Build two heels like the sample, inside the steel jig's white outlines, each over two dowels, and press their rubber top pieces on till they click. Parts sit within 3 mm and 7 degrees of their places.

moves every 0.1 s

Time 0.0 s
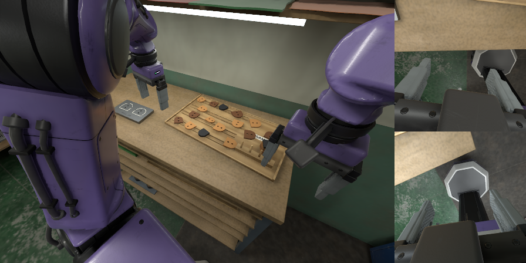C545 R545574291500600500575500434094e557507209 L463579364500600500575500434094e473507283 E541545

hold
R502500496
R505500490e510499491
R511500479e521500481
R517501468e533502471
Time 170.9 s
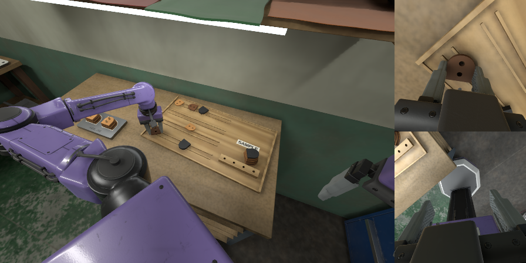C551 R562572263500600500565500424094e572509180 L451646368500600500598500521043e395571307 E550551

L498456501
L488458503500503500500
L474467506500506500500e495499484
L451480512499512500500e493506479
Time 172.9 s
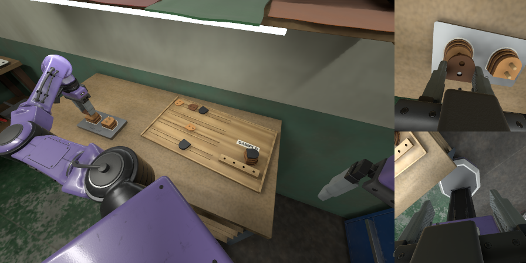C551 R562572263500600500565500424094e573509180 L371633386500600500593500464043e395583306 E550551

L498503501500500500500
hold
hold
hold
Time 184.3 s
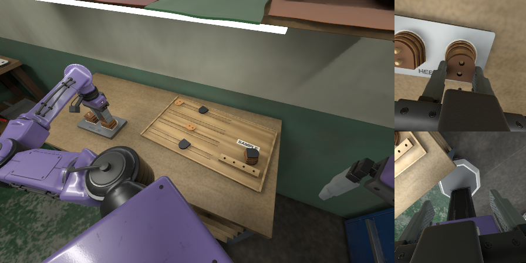C551 R562572263500600500565500424094e572509180 L393636377499600501592501461044e392583293 E550551

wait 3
L500500500
hold
hold
L500503500
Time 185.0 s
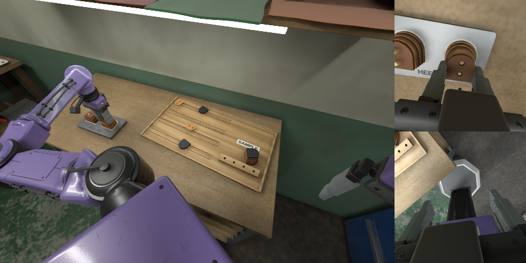C551 R562572263500600500565500424094e572509180 L393637377499600501592501461044e392583293 E550551

L500506501500499500500
L500508501
L500507500500499500514
L500505500500499500512
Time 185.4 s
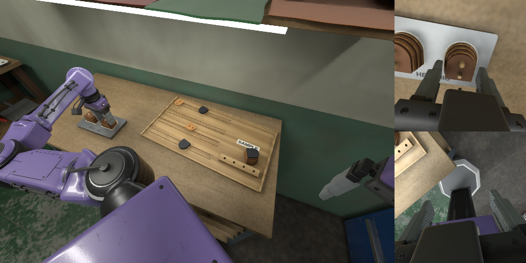C551 R562572263500600500565500424094e572509180 L393639377499600501592501462056e392584293 E550551

hold
L500500500
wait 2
L500491499
L501483499e499494500
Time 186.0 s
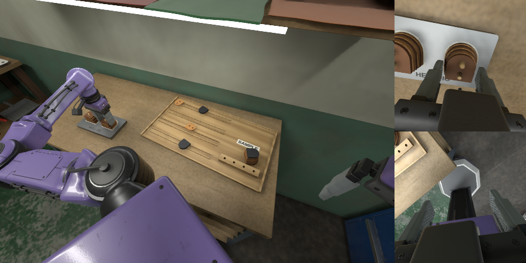C551 R562572263500600500565500424094e572509180 L393639377499600501593501462056e392584293 E550551

L509477503500497500500e500492506
L520476510500494500504
L541481521500486500500
L559488530499479500500
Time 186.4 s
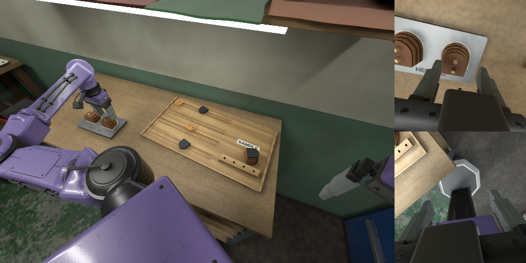C551 R562572263500600500565500424094e572509180 L398632380499600501595501468060e392580296 E550551

L573495537499471500500e513481548
L578499541500466500500e520485555
L581500543500463499500e526489558
L583500542501461499500e531492559
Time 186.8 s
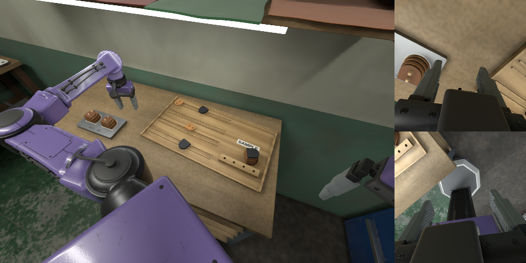C551 R562572263500600500565500424094e572509180 L422630392499600500600501502060e397574312 E550551

L583500542501460499500
L583500541501460500500
L582501542501461499500
L580503542501464499500
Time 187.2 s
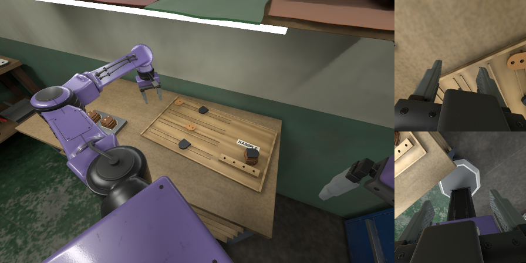C551 R562572263500600500565500424094e572509180 L448631406499600499590501544060e410574331 E550551

L573506538501470499500
L563509532501476500500
L545508523501484500500
L529507515501490500500
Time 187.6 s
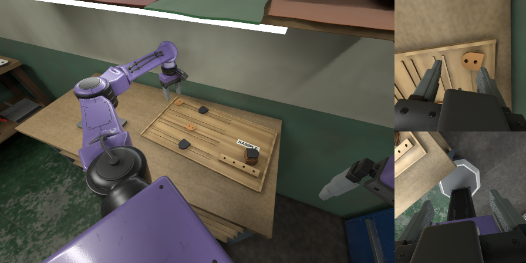C551 R562572263500600500565500424094e572509180 L470633417500600499573501569060e427576344 E550551

L514503508
hold
hold
hold
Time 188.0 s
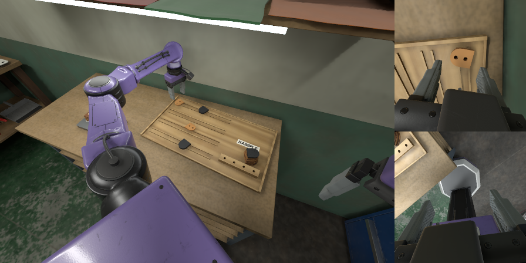C551 R562572263500600500565500424094e572509180 L473634419500600500570500572060e431576346 E550551

L500507501
L500516502
L500528502
L499535501
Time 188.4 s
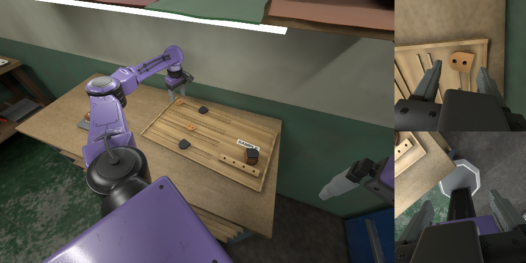C551 R562572263500600500565500424094e572509180 L473640420500600500570500572060e431577347 E550551

L499532500
L500524500
L500514499
hold
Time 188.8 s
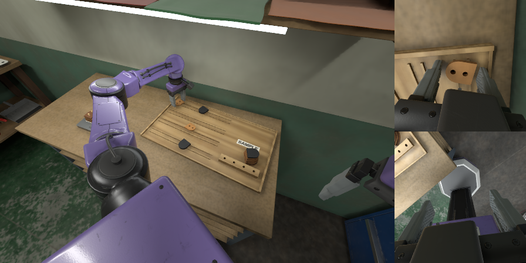C551 R562572263500600500565500424094e572509180 L473648419500600500570500572060e432579347 E550551

hold
L500500500500500500460
L500500500500500500460
L500500500500500500460
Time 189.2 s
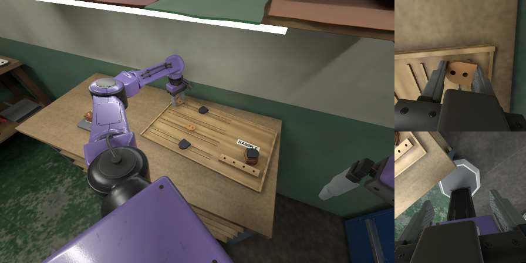C551 R562572263500600500565500424094e572509180 L473648419500600500570500572045e432579347 E550551

L500499500500500500490
L500499500500500500490
L500499500500500500490
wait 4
L501491500
L501480500
L501464500
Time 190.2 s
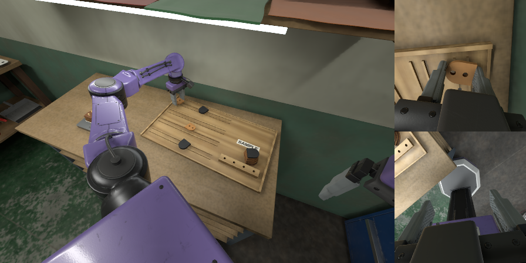C551 R562572263500600500565500424094e572509180 L473644419500600500570500572045e432578347 E550551

L499455498500501500500
L487457495500507500500
L470466491500517500500
L448478485500532500500
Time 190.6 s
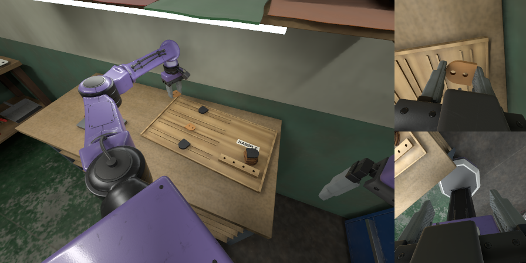C551 R562572263500600500565500424094e572509180 L468631418500600500577500564045e428576345 E550551

L431487480499546500500
L421494476499557501500
Re499500500 L418499474499563501500e455495460
L420500474499566501500
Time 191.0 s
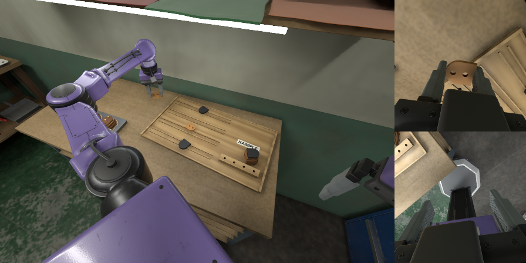C551 R562572263500600500565500424094e572509180 L444629410500600500600500508045e413575334 E550551

L422500475499566501500
L424500477499566500500
L425502477499566500500
L425502477500567500500
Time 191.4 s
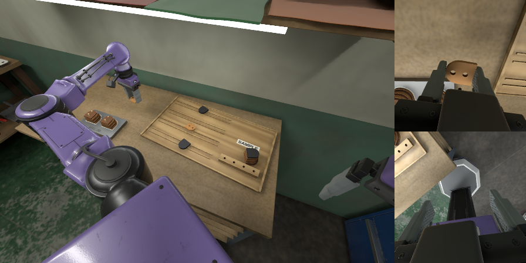C551 R562572263500600500565500424094e572509180 L420629403500600500579500439045e403575322 E550551

L424502476500567501500
L424501476500565501500
L424501477500562501500e489520475
L429501479500556501500
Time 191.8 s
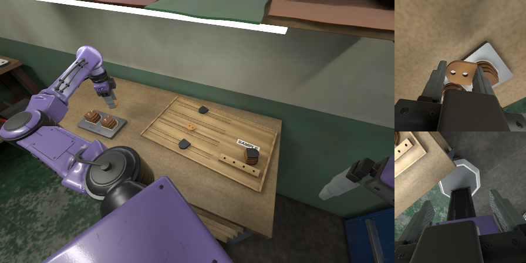C551 R562572263500600500565500424094e572509180 L395629395500600500520500402045e397579313 E550551

L434502480500549501500
L444503483500540501500
L452503485500533501500
L462505488500525501500
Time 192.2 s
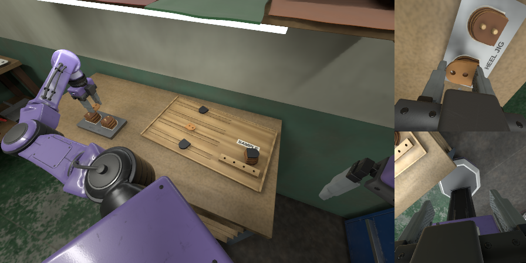C551 R562572263500600500565500424094e572509180 L377630390500600500475500403045e396584309 E550551

L470508491500518501500
L481510495500511500500
L490510498
L496506499
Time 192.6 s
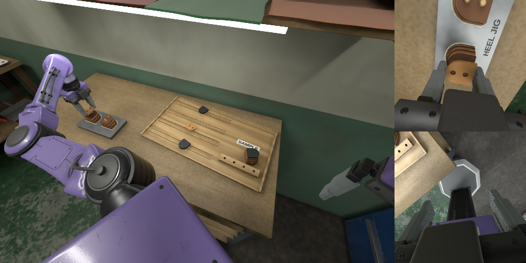C551 R562572263500600500565500424094e572509180 L370634388500600500463500407045e396586308 E550551

L499503500
hold
hold
L500501500
L500503499501501500500
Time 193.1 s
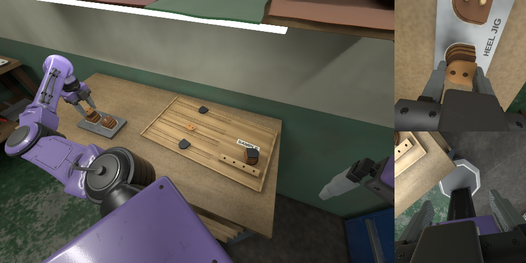C551 R562572263500600500565500424094e572509180 L370634388500600500463500407045e396586309 E550551

L500504499
Le500505499
L500503499500500500500
L500504500
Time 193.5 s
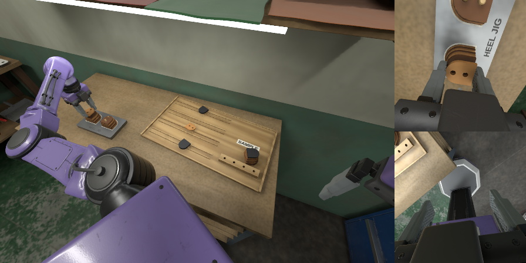C551 R562572263500600500565500424094e572509180 L370635388500600501462501407045e396587308 E550551

L500505500
L500504500
hold
L500501500
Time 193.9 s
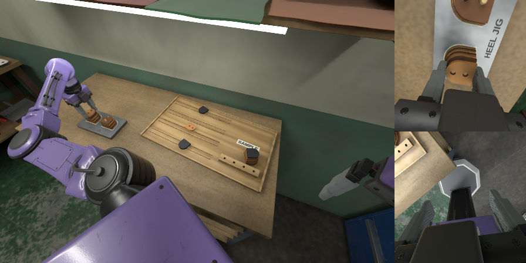C551 R562572263500600500565500424094e572509180 L370637388500600501462501407045e397588308 E550551

hold
hold
L500502500500499500500
L499504499500499500514
L499504499500499500512
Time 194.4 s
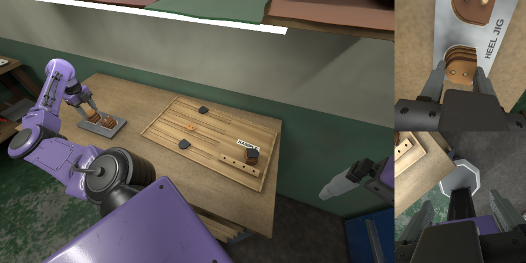C551 R562572263500600500565500424094e572509180 L370637388500600501463501407059e397588308 E550551

hold
hold
hold
hold
L500492500
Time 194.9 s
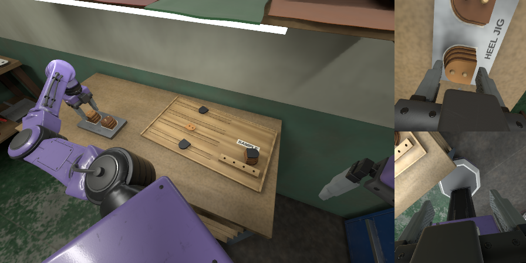C551 R562572263500600500565500424094e572509180 L370638388500600501463501407057e397588308 E550551

L502484500
L513479499500497500500
L530480497500493500503
L552485494500487500500e493496483
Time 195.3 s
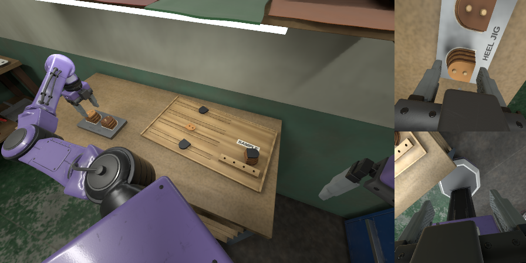C551 R562572263500600500565500424094e572509180 L375632387500600501467501406060e396586307 E550551

L572491492500482500500
L585496491499477499500
L592499490499474499500
L594501490499472499500
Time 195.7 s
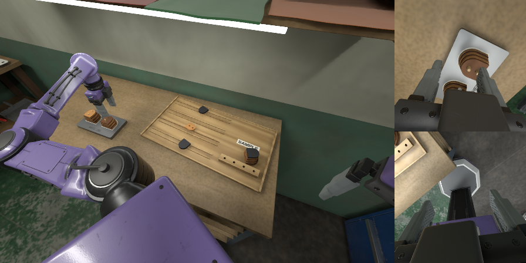C551 R562572263500600500565500424094e572509180 L401630385499600501491501400060e394583301 E550551

L594502490499470499500e501482508
L595501489499469499500e504483516
L595501489499468498500
L594501489500468498500
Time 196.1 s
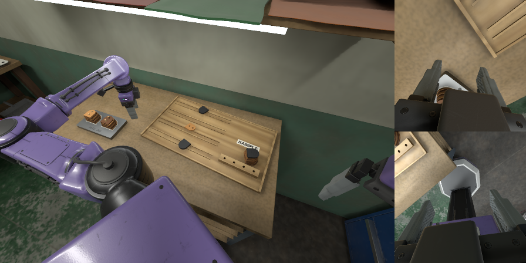C551 R562572263500600500565500424094e572509180 L431631382499600501526501403060e394578305 E550551

L594501489500468498500
L593501489500468499500
L594502489499469499500
L593502490499471499500
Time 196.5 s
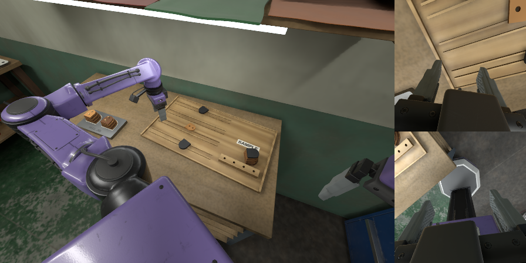C551 R562572263500600500565500424094e572509180 L460631379499600501557501418060e400573318 E550551

L591503490500474499500
L582505491500478499500
L569507492500482499500
L550507494500488499500
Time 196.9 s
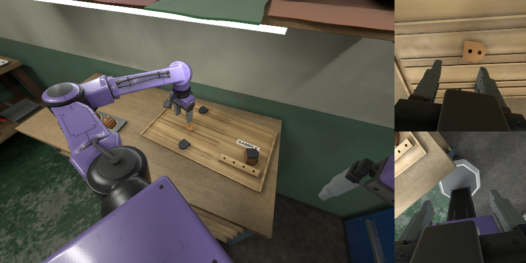C551 R562572263500600500565500424094e572509180 L486633376499600500576501435060e412574333 E550551

L532505497500493499500
L516503499
hold
hold
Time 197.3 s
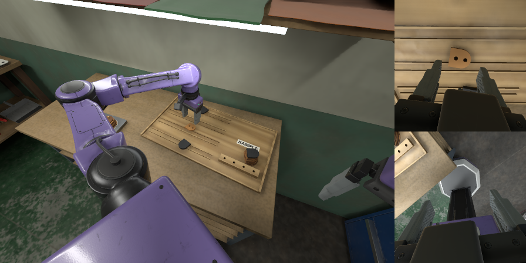C551 R562572263500600500565500424094e572509180 L492634376500600500578500438060e417575338 E550551

hold
L500506499498500501500
L499514498495500503500
L498526497490500506500
L498534496488500508500
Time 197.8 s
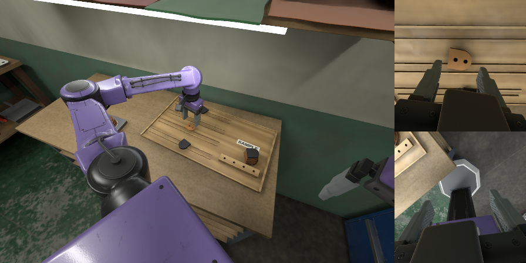C551 R562572263500600500565500424094e572509180 L492639375496600494578499438060e419575339 E550551

L499533498490500507500
L499527499494500504500
L499516500
hold
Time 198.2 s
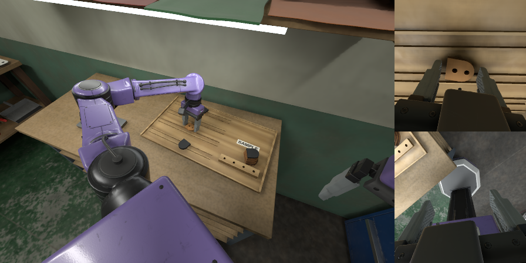C551 R562572263500600500565500424094e572509180 L491647374491599486578498438060e424577342 E550551

hold
L500501500500500500460
L501500500500500500460
L500500500500500500460
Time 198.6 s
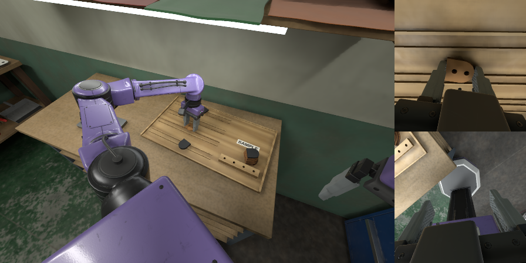C551 R562572263500600500565500424094e572509180 L491648375491599486578498438045e424577342 E550551

L500500500500500500490
L500500500500500500490
L500500500500500500490
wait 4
L501491500
L501481500
L501464500
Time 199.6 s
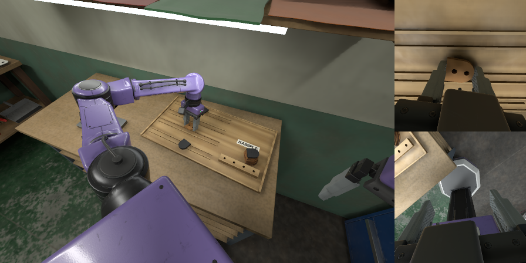C551 R562572263500600500565500424094e572509180 L491646375491599486578498438045e424577342 E550551

L499454500
L489455501500496500500
L475464501500490500500
L451478501501478499500
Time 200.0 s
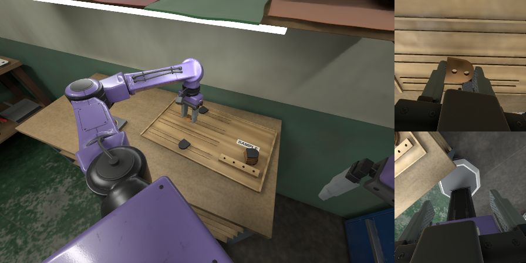C551 R562572263500600500565500424094e572509180 L489632375492599486581498441045e420575340 E550551

L431489500502468499500
L417495501503458499500e447491444
L411498502504451499500e451491439
L409500504505446499500e458489437
